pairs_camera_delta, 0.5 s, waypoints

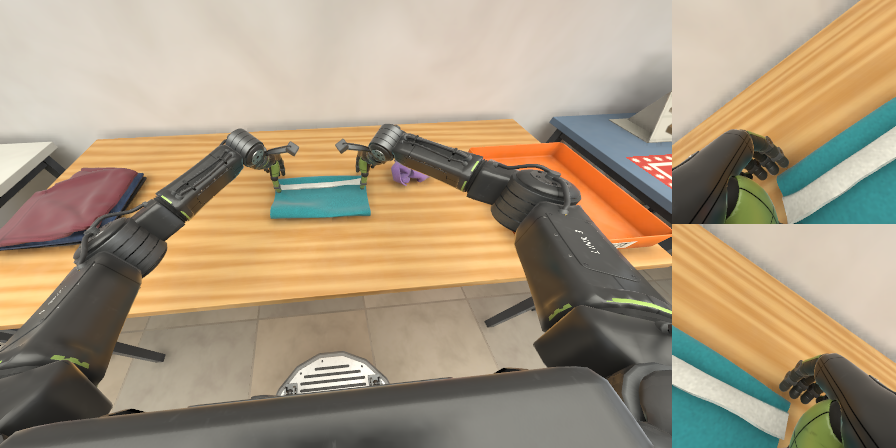R 82 -154 732, -8 60 80, -5 -80 60, 63, tips 15 8 124, 21 86 125, 4 86 125, -13 86 122, -28 89 109. L -181 -141 725, 7 59 80, 5 80 -60, 62, tips 15 -8 124, 21 -86 125, 4 -85 126, -13 -86 122, -27 -87 110. Base. Head -5 52. Camera 526, 0 -61 -79

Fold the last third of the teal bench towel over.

R: position x=-1 y=-2 z=-3 rotation rx=+1.4 ry=+0.1 rz=+0.0 grip=+25 thumb thumb_x=+0 thumb_y=-13 thumb_z=+0 index index_x=+0 index_y=+12 index_z=+0 middle middle_x=+0 middle_y=+13 middle_z=+0 ring ring_x=+0 ring_y=+13 ring_z=+0 little little_x=+0 little_y=+11 little_z=-4 | L: position x=+1 y=-2 z=-2 rotation rx=+1.9 ry=-0.4 rz=+0.3 grip=+25 thumb thumb_x=+0 thumb_y=+13 thumb_z=+0 index index_x=+0 index_y=-13 index_z=+0 middle middle_x=+0 middle_y=-13 middle_z=+0 ring ring_x=+0 ring_y=-12 ring_z=+0 little little_x=-1 little_y=-11 little_z=-4 | base forward=+0 left=+0 turn_left=+0.0
